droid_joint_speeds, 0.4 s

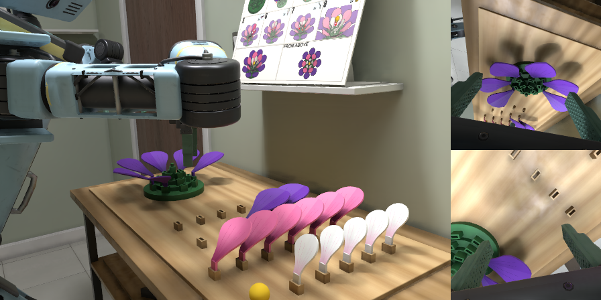R joints 114 50 -79 124 93 -97 -72, 414 -200 149, -3 2 -100, -56 -83 0, 92. L joints 106 64 -58 127 108 -85 -21, 401 203 225, 2 -44 -90, 100 8 -2, 110. Torso joints 378. Base. Camera 4 -1014 351, 52 83 -21, 84 -53 -4

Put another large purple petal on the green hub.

[-0.04, 0.27, 0.04, -0.24, -0.07, 0.02, 1.41, 0.16, -0.01, 0.00, 0.00, 0.00, 0.00, 0.00, 0.00, 0.00, 0.002, 0.000, 0.000, 0.000]
